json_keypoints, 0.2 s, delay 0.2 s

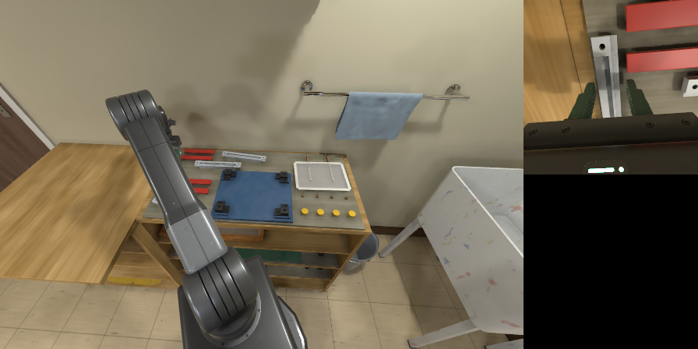R 760 87 819, 0 0 -100, -42 -91 0, 42. Base. Camera -92 -29 1486, 65 -26 -72, -37 -93 0
{"arm": {"points": [759.9, 87.4, 939.1, 773.5, 115.5, 819.1, 747.1, 59.1, 819.1]}, "base": [0.0, 0.0, 0.000]}

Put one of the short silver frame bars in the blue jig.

{"arm": {"points": [760.3, 88.7, 930.8, 765.2, 98.5, 810.8, 755.8, 78.3, 810.8]}}
